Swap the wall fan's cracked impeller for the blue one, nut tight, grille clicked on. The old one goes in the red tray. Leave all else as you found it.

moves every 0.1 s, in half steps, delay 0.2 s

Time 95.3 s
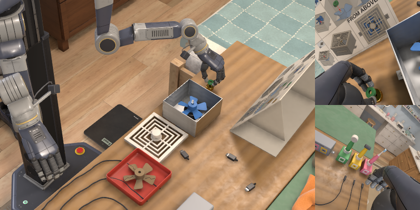C547 R433790463500600500561500421062t514508625i521585625m504586625r488586622l472588609e401806515 L559855615501600500408501539016t516470624i524438625m506439625r490458556l478458551e457809616

L496496499
L494464495
L491430490
L483416476
L472420456
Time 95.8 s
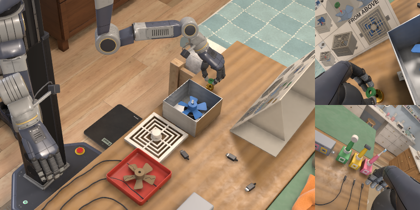C547 R433790463500600500562500421062t514508625i521585625m504586625r488586622l472588609e401806515 L559851615501600500408501539016t516470624i524438625m506439625r490458556l478458551e457809616

L459452433
L449486411
L445502404
L445504404501500502500
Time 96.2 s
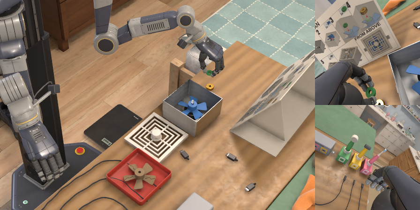C547 R433790463500600500561500421062t514508625i521585625m504586625r488586622l472588609e401806515 L554836606501600500408501539016t516470624i524438625m506439625r490458556l478458551e455809617

L448508409
L454514420
L470524448
L485530477
